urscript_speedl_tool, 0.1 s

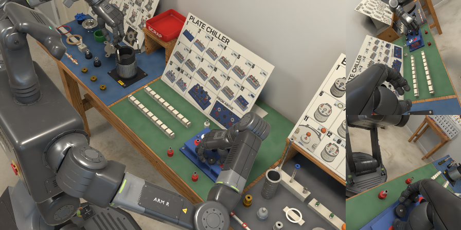R 128 1025 721, 0 100 0, -93 0 37, 33, tips 15 23 124, 23 71 125, 6 70 125, -10 41 66, -21 39 60. L -217 839 1111, 0 100 0, -87 0 49, 14, tips 15 -32 124, 24 -61 126, 6 -61 125, -10 -40 66, -21 -39 59. Base. Camera 1103, 0 75 67, 100 0 0

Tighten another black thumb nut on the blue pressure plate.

speedl(in_tool([-0.005, 0.008, 0.001, 0.00, 0.00, 0.00]), a=5) # right
rq_move(186) # right
set_thumb([0.000, 0.020, 0.000]) # right
set_index([0.000, -0.010, 0.000]) # right
set_middle([0.000, -0.010, 0.000]) # right
set_ring([0.000, 0.000, 0.000]) # right
set_little([0.000, 0.000, 0.000]) # right
speedl(in_tool([0.000, 0.000, 0.000, 0.00, 0.00, 0.00]), a=5) # left
rq_move(218) # left
set_thumb([0.000, 0.000, 0.000]) # left
set_index([0.000, 0.000, 0.000]) # left
set_middle([0.000, 0.000, 0.000]) # left
set_ring([0.000, 0.000, 0.000]) # left
set_little([0.000, 0.000, 0.000]) # left
set_base([0.000, 0.000, 0.00])
